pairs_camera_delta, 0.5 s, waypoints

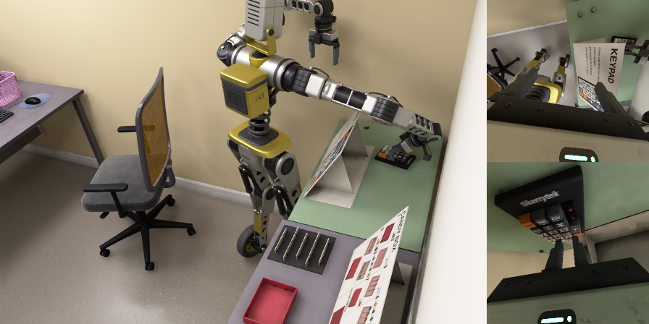R 637 -52 1813, -43 31 85, -67 52 -53, 19. L 330 -426 1750, 12 78 61, 66 39 -64, 110. Base. Camera 1197, -12 -78 -61

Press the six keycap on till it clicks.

R: position x=+0 y=+5 z=+6 grip=-19 | L: position x=+0 y=+0 z=+0 | base forward=+0 left=+0 turn_left=+0.0
